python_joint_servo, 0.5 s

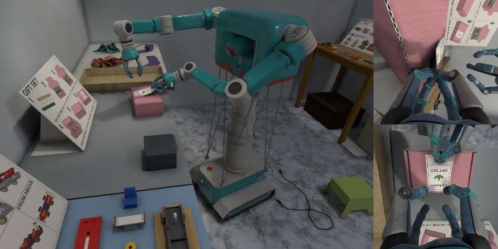R joints 79 33 -57 51 87 -98 -1, 587 -199 933, -13 14 -98, 84 55 -3, 43, tips 0 -28 123, 28 0 123, 0 29 123, -28 0 123. L joints 52 0 -65 82 -8 -58 -63, 505 -163 861, 77 -47 -43, 64 56 53, 1, tips 0 7 123, 7 0 122, 0 -8 123, -6 0 123. Torso joints 419. Base. Camera 928 914 1365, -43 -73 -54, -87 49 3
right.servo_j([1.385, 0.579, -0.986, 0.883, 1.512, -1.710, -0.021])
right.gripper.move(0.043)
right.move_thumb(0.000, -0.028, 0.123)
right.move_index(0.028, 0.000, 0.123)
right.move_middle(0.000, 0.029, 0.123)
right.move_ring(-0.028, 0.000, 0.123)
left.servo_j([0.913, 0.000, -1.137, 1.426, -0.147, -1.015, -1.099])
left.gripper.move(0.001)
left.move_thumb(0.000, 0.007, 0.123)
left.move_index(0.007, 0.000, 0.122)
left.move_middle(0.000, -0.008, 0.123)
left.move_ring(-0.006, 0.000, 0.123)
torso.move(0.419)
base.move(0.000, 0.000, 0.000)

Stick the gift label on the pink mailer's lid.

right.move_thumb(0.000, -0.029, 0.123)
right.move_index(0.029, 0.000, 0.123)
left.servo_j([0.909, 0.013, -1.136, 1.437, -0.131, -0.989, -1.102])
left.gripper.move(0.000)
left.move_thumb(0.000, -0.001, 0.119)
left.move_index(-0.001, 0.001, 0.118)
left.move_middle(0.002, 0.003, 0.116)
left.move_ring(0.007, 0.000, 0.116)
